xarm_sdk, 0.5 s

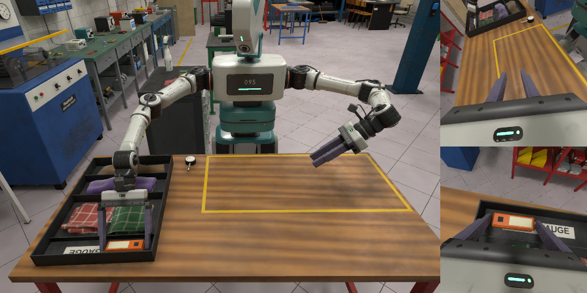R 765 -419 848, 60 3 -80, 4 -100 0, 125. L 510 208 979, -4 -75 -67, -99 13 -9, 40. Base. Camera 1299 -106 1535, -85 -2 -53, -1 100 -2
right.set_servo_cartesian([764.5, -419.0, 848.4, 179.8, -37.1, 2.7])
right.set_gripper_position(827)
left.set_servo_cartesian([510.2, 207.8, 979.0, -172.3, -47.8, -103.2])
left.set_gripper_position(267)
base.move(0.0, 0.0, 0.0)

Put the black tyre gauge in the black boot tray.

right.set_servo_cartesian([755.6, -418.6, 873.0, 179.8, -37.1, 2.7])
left.set_servo_cartesian([510.4, 207.6, 979.2, -172.3, -47.8, -103.2])
